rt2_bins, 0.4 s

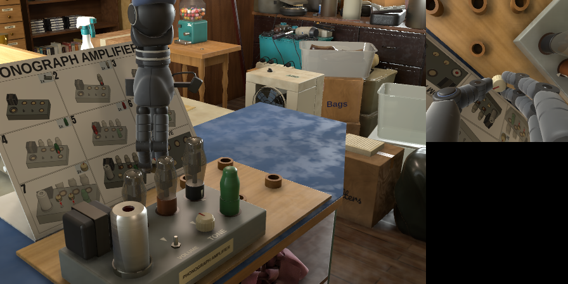R 835 -80 85, -2 4 -100, -59 80 4, 12, tips 0 -17 175, 15 17 177, -15 17 178. Camera 244 540 458, 55 -75 -37, -80 -60 0

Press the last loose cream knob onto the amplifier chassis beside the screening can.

0 116 140 193 126 128 132 255 128 128 128 128 128 128 128 128 128
